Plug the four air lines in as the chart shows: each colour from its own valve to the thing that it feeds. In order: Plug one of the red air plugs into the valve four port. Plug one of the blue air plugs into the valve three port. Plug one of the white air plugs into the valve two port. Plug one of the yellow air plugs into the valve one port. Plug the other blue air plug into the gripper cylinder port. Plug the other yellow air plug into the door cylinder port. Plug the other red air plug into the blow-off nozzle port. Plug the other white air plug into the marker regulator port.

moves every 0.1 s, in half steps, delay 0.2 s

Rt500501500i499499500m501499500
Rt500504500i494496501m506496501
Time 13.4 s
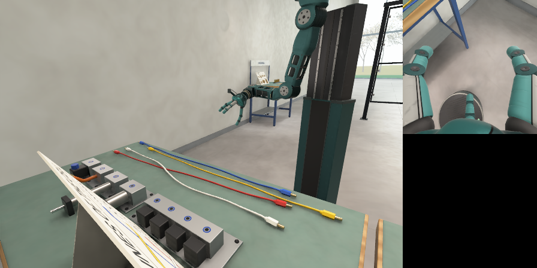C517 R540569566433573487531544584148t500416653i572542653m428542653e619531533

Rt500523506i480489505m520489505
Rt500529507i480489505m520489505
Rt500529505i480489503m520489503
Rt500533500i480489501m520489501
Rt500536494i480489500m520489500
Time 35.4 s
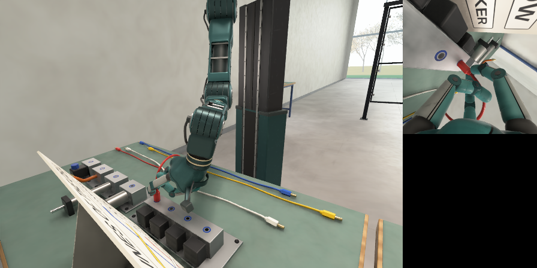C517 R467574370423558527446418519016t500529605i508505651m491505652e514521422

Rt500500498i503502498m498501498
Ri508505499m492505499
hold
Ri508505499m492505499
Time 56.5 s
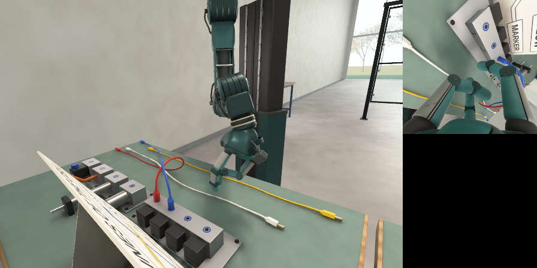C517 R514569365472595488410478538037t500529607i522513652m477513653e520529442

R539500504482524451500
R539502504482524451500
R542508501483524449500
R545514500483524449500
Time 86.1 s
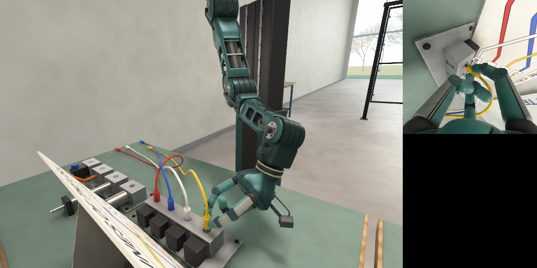C517 R503577343417549473455413480021t500530605i511507652m489507652e531518418

hold
Rt500500498i507504500m492505499
Ri501501501m498501500
Rt500499498m501499501
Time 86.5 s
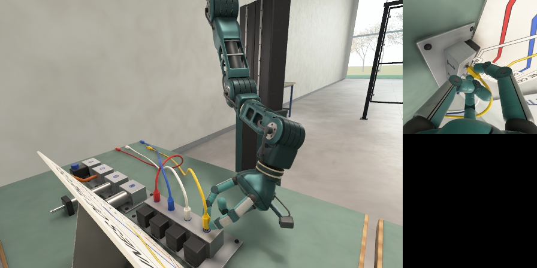C517 R503578343418550473454413480031t500530607i518510651m482510651e531518418

Ri498499502m503498502
hold
Rt500500501
Rt500501502
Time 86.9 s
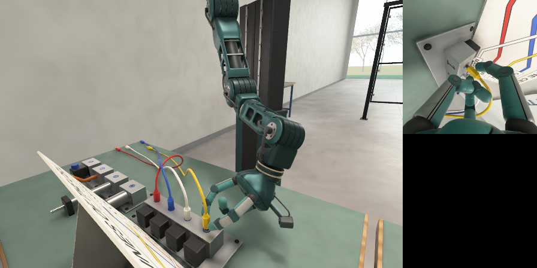C517 R503578343418550473454413480030t500529604i518510653m482510653e531518418

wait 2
R497492501498504499500
R496484500496506499500
R492480499494506498500
R488482498494506498500
R490488498
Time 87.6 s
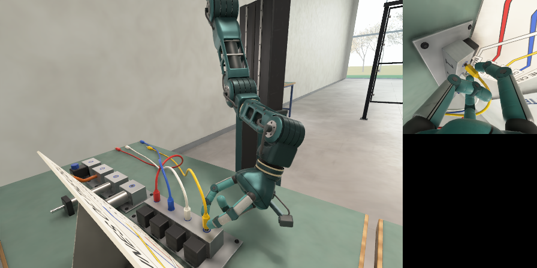C517 R502576343417550474453413482030t500530606i517510653m483510653e530518418

R496496499498502499500
hold
R500500500
Ri491495500m509495500
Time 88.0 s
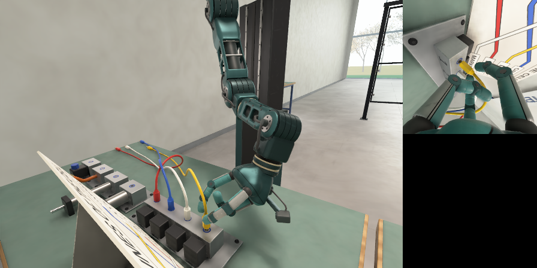C517 R501574343417550475452413486030t500530606i517510653m483510653e530518419

Ri487493496m513493496
Ri486492495m514492495
Ri484491491m516491491
Ri483490489m517490489
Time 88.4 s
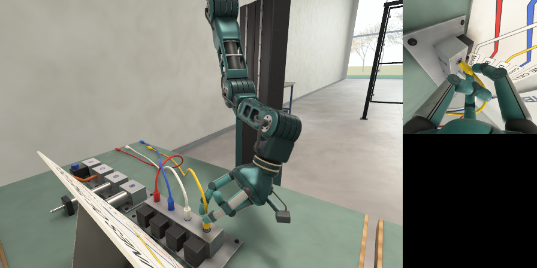C517 R501574343417550475452413486021t500530606i511506652m489507653e530518419

hold
hold
hold
Rt500499498
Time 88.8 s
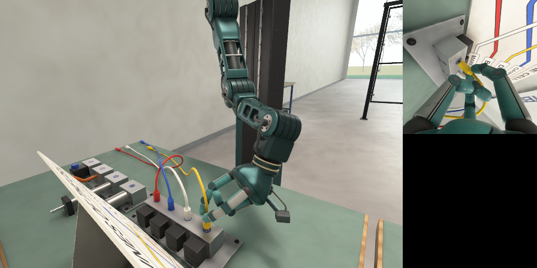C517 R501573343417550475452413486019t500530606i510506652m490506652e530518419

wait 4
R501504498
R499506497
R499510497
R498514499
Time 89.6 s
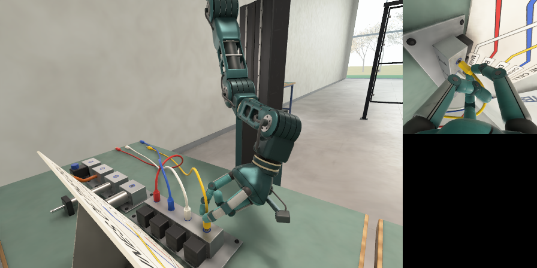C517 R501573342417550475452413486018t500529604i510506652m490506652e530518418

R498518499
R499520502
R499520502
R499522502
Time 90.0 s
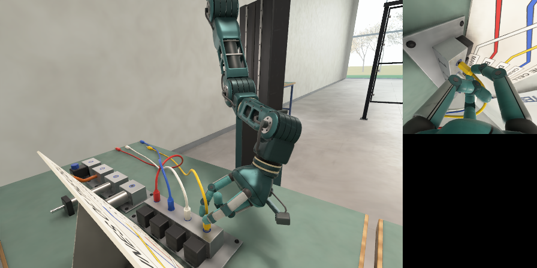C517 R500574342417549475453413486018t500529604i510506651m489506652e530517417

hold
R499516502
hold
hold
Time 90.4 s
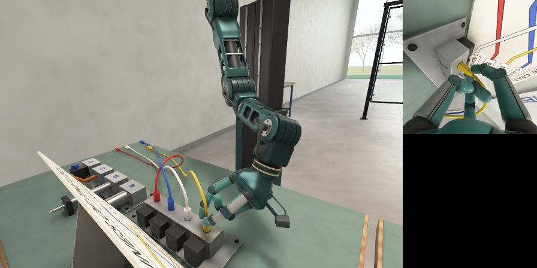C517 R500575342417549475453413486019t500529604i510506651m489506652e530517417

hold
R501508503
R501502503
R499498502
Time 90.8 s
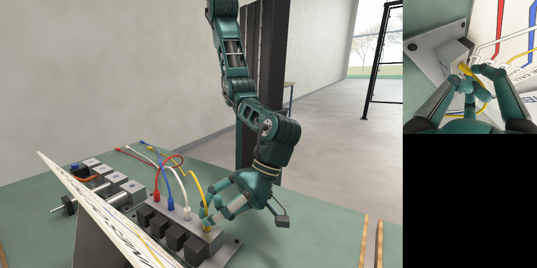C517 R500575342417549475453413486018t500529604i510506651m489506652e530517417

R499494502
R501494503
R502494501
hold
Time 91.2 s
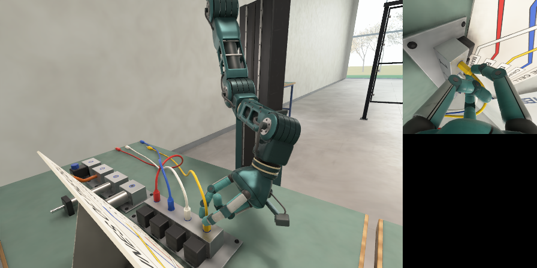C517 R500575342417550475452414485018t500529604i510505651m490506652e530518418

hold
hold
Rt500501502i508505499m492505499
hold
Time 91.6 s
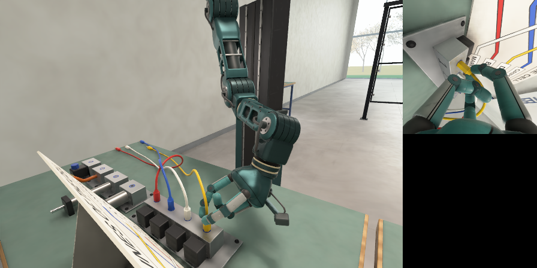C517 R500575342417550475452414485017t500529604i509505651m490506651e530518418

Ri508505499m492505499
Rt500500499i510506500m491505500
Rt500499498i508504502m493504502
Ri504503502
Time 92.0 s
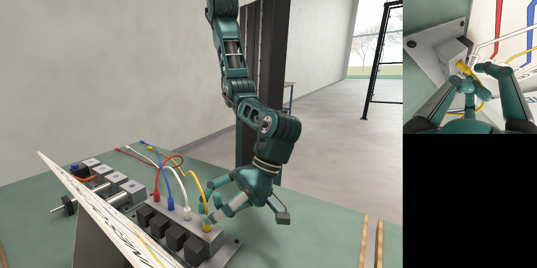C517 R501574342417550475452413486031t500530606i518510650m482511650e530518418

Ri501501502m499501502
hold
Rt500500501
hold
Rt500501502
hold
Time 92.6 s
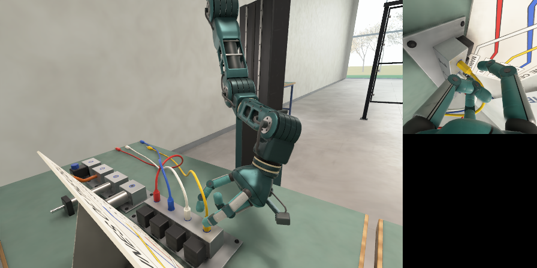C517 R500574342417550475452413486037t500529606i522513652m478513652e530518418

R502500501
R519496507
R539490517500498500500
R556480540503492503500
R559468565506482507500
R541460590508472512500
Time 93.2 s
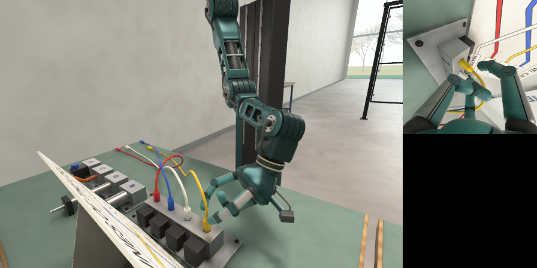C517 R507572346417550474453413484037t500530606i522513652m478513652e532520422

R514456606512464515500
R483456613513458516500
R459456617516454514500
R436460615520454514500
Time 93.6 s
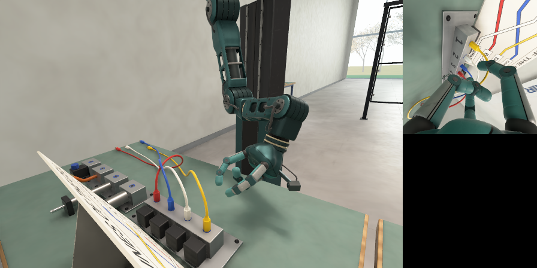C517 R513565362421546460464412470037t500530606i522513652m478513652e529530446

R422468612522454515500
R412476606527458512500
R405482601534462513500
R401486595539466510500
